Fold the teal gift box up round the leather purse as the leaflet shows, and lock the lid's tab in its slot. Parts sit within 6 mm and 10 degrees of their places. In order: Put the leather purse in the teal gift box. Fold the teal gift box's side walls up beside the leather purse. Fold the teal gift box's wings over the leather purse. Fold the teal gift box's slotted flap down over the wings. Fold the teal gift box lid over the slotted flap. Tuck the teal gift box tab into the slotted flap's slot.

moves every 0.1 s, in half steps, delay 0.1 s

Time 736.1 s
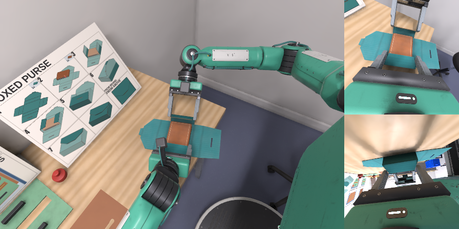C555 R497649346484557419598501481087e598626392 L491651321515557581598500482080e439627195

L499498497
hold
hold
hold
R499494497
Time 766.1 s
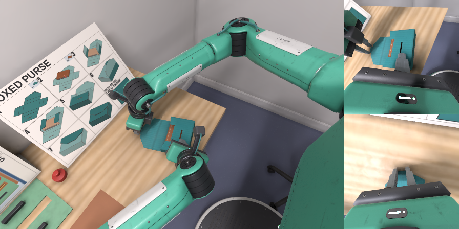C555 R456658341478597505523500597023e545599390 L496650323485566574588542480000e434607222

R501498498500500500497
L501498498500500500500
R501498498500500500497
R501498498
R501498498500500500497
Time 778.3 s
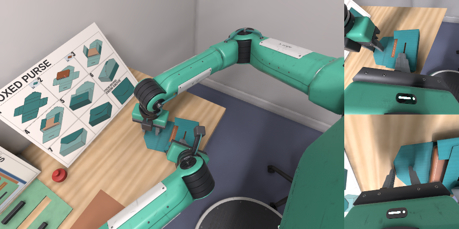C555 R468659338486599503596514477039e551609390 L496650323486566574589542480000e434607222

R504500497499500497500
R504500497499500497500
R504502497500500496500
R504502497
R503500499499500497500
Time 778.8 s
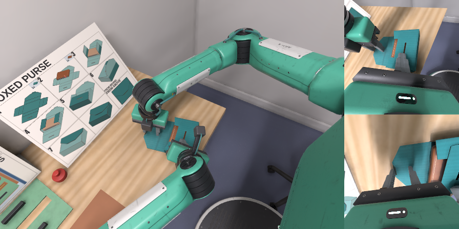C555 R468659338489599503597511477038e550608390 L496650323486566574589542480000e434607222

R503500499
hold
hold
hold
R504500497499500497500
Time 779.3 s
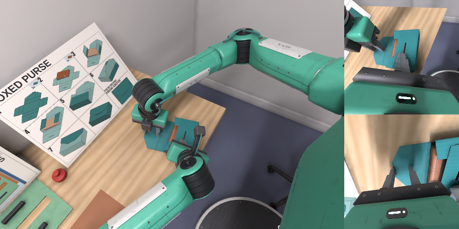C555 R468659338490599502597510477038e550609390 L496650323486566574589542480000e434607222

R504502497499500493500
R504502497499500493500
R501502498499500493500
R503502499499498493500
R503502499498498495500
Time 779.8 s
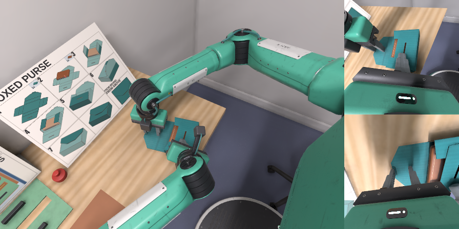C555 R469660338496600501597505477038e549608389 L496650323486566574589542480000e434607222

R501502498498500495500
R501504498
hold
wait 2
L498498499
L498496499501500503500
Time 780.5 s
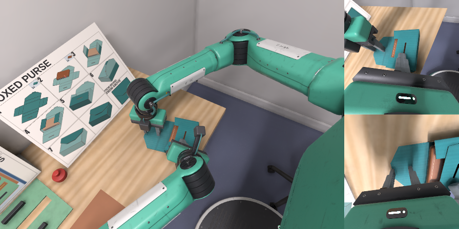C555 R469660338498600500597502477038e548608389 L496650323486566574589542480000e434607222

L499496497501502503500
L501496494504504502500
L501498489503504504500
L502500487503506504500
L503498486504508504500
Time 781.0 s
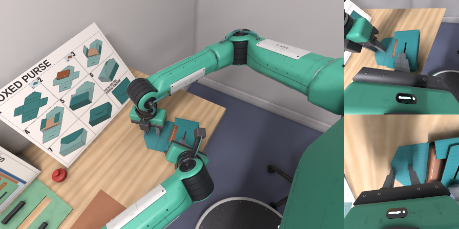C555 R469660338498600500597502477038e548608389 L496649322486564575587544479000e434607220

L501498485504508504500
L502500487503506504500
L503498490503506504500e510550467
L502500492503506504500e529602447
L502502492504504502500e546624445
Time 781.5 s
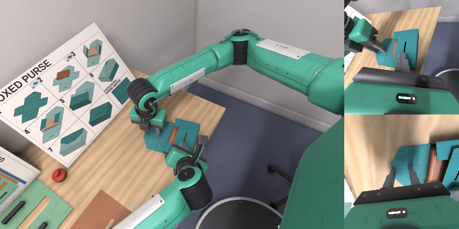C555 R469660338498600500597502477038e548608389 L496649320489561579584548475000e434611214

L499502493502502501500e556620450
L498504495e545582469
L499504497e526542484
Le512516495
hold
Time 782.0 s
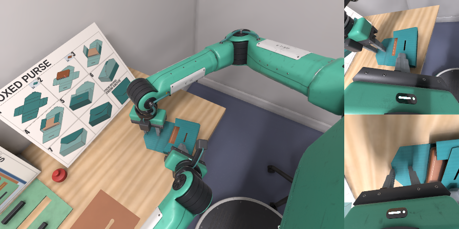C555 R469660338498600500597502477038e548608389 L496649319490560580583549474000e445636204

hold
hold
L498500499
hold
R500502500 L497500501
R500500500501504498500
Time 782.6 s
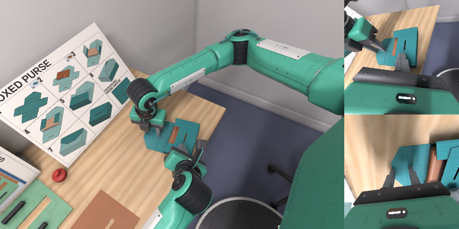C555 R469660338498600500597502477038e548608389 L496650319490559580583549474000e445636204

R500496500501508498500
R497492501499510497500
R496490500498510495500
R495492502497508492500
R495496502497502492500
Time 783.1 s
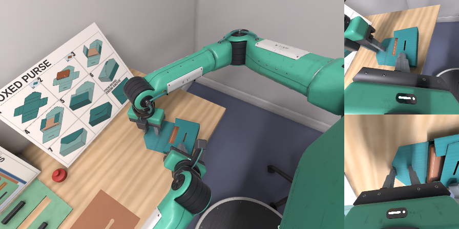C555 R468659338502600499595498470038e546608388 L495650319490560580583549474000e445636204

R495498502497500492500
R497500501497500492500
R497502501498500495500
R500504500
R503504499501500498500
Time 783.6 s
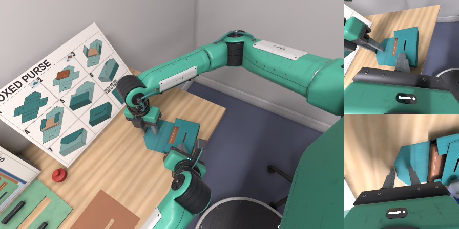C555 R467659339509600497595491470038e543608386 L495650319490560580583549474000e445636204

R503502499
R501500498
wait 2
R501500498500500500497
R503500499
R503498499500500500497
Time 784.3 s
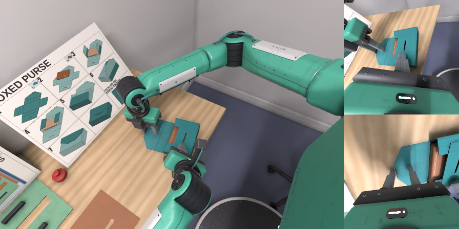C555 R467660339509600497595490470035e543608386 L495650319490560580583549474000e445636204

hold
R503498499500500500497
hold
hold
hold
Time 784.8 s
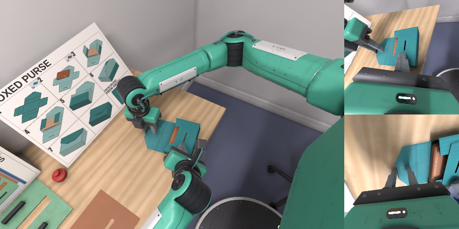C555 R467660339509600497595491470030e543608386 L495650319490560580583549474000e445636204

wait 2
R502498496
R502496496
R502492496
R504492497499500502497
R504490497501500503496
R504490497
R504488497
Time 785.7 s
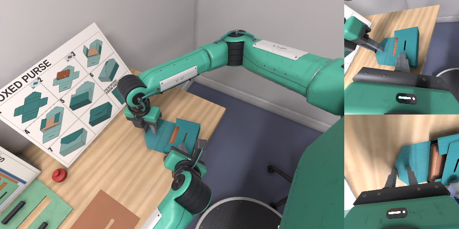C555 R467658339508600498595492469030e544608387 L495650319490560580583549474000e445636204

R504486497501500503500
R506484496
R507484495501500503500
R509484496
R509486496499498502500
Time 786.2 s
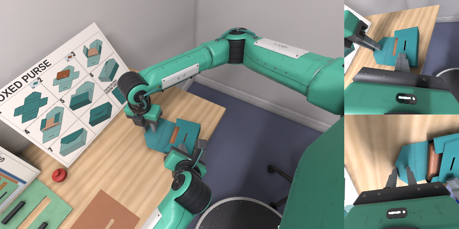C555 R468655339506600499595494469027e544606387 L496650319490560580583549473000e445636204

R509486496499498502500
R509488496501500503500
R510490494
R510490494500500500500
R510492494500500500500
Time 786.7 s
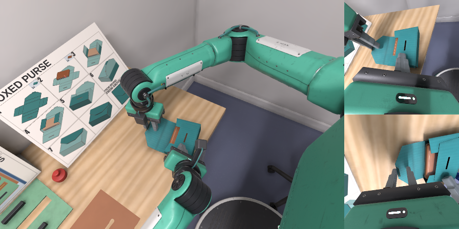C555 R469652338503600499595497469027e546605389 L496650319490560580583549473000e445636204

R509492496
R509494496500500500500
R508496497
R506498496
hold
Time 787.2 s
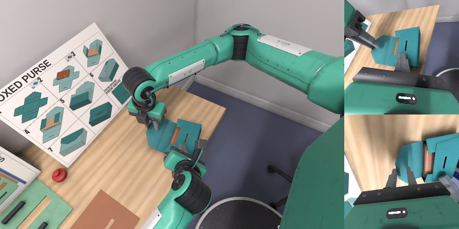C555 R471650338502600500595498469027e547604389 L496650319490560580583549473000e445636204

hold
R504498497497494501500
R504498497495490502500
R504496500492488503500
R504494500487488503500
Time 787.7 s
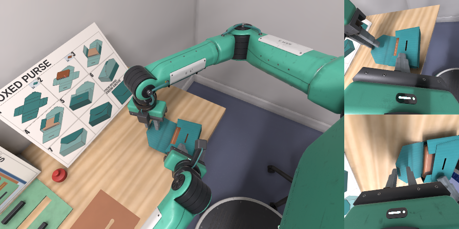C555 R471650338501600497596499473026e547604390 L495650319490560580583549474000e445636204

R505494498482490504500
R506494496479494507497
R508492497478498509500
R509492496476500508500
R509492496474502507500 L498500499
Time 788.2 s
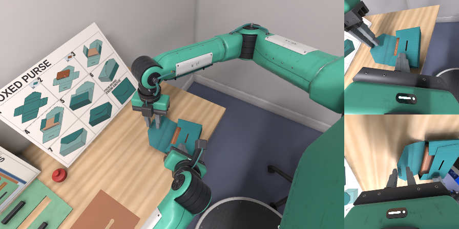C555 R472648338495598480598501479024e555606393 L496650319490560580583549473000e445636204

R509492496473504509500
R510492494474506507500
R510492494478508504500
R510492494483508503500
R513490493487510498500
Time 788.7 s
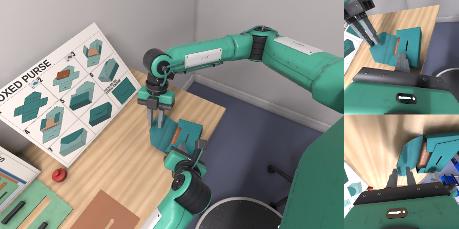C555 R474646337487590459596502474024e565611395 L495650319490560580583549473000e445636204

R513490493493510496497
R510490494497508496496
R509490496499504497500
R509492496499502497500
hold
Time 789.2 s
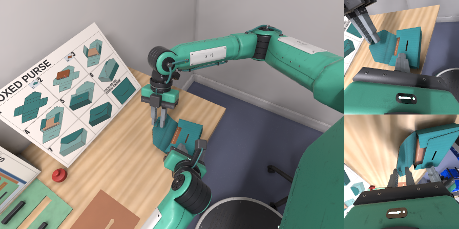C555 R476644336486588455594499467020e569611396 L495650319490560580583549474000e445636204

hold
R502498496500500500503
hold
hold
hold
R504496497501502503500
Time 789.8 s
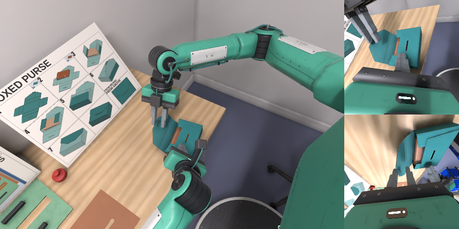C555 R477643336486588455594498467023e569611396 L495650319490560580583549474000e445636204

R507494495503502504503
R514490494501502503500
R521488490500502500500
R526486488
R527486487
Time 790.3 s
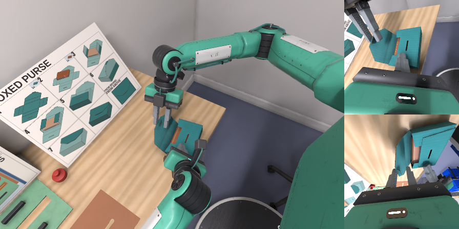C555 R479642335483588456594500465026e572610397 L495650319490560580583549474000e445636204

R529488487
R529490487
R528494489
R528496489500500500503
R529496487501500503500
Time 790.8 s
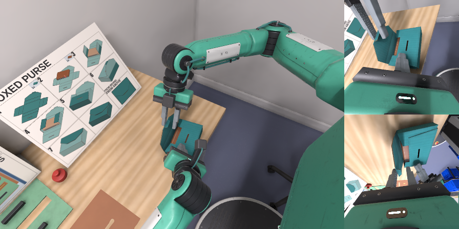C555 R487639332484588456594500465026e577609398 L495650319490560580583549474000e445636204

R529498487
R529502487
R526506488
R523508489
R523510489
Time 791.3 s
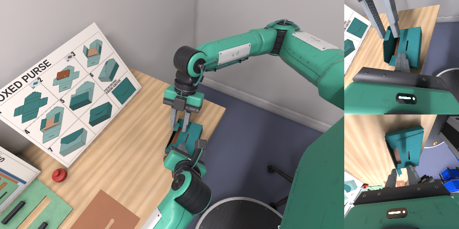C555 R494639329482588456594501465029e583609399 L495650319490560580583549474000e445636204

R521512490
R515512492
R510510494
R506508496
R505506498
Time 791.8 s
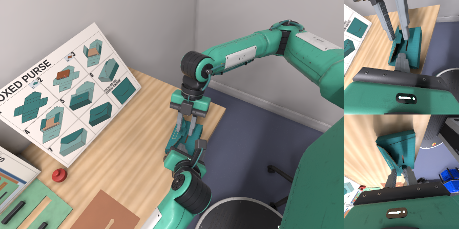C555 R499642327482588456594501465029e587609399 L495650319490560580583549474000e445636204

R504504497
hold
R502500496
hold
hold
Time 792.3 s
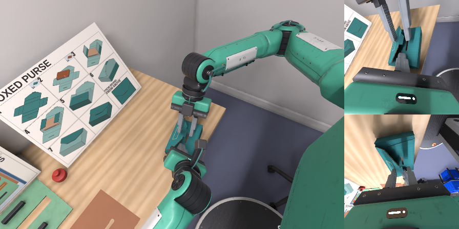C555 R499644327482588456594501465029e587609399 L495650319490560580583549474000e445636204

hold
R501502498
R501504498
R499506497
R498506499
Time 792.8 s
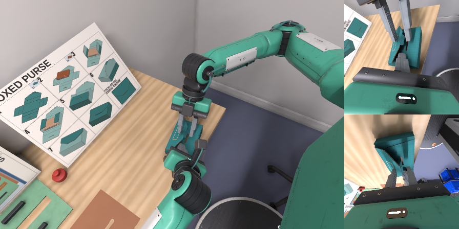C555 R499644327482588456594501465029e588610399 L495650319490560580583549474000e445636204

R498508499
R499508497
R502508496
R502508496
R504508496
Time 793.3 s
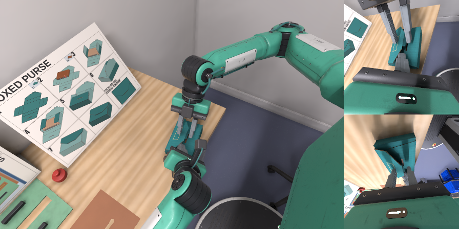C555 R499646327482588456594501465029e588610398 L495650319490560580583549474000e445636204

R506510496
R507512495
hold
R507510495501500498497
hold
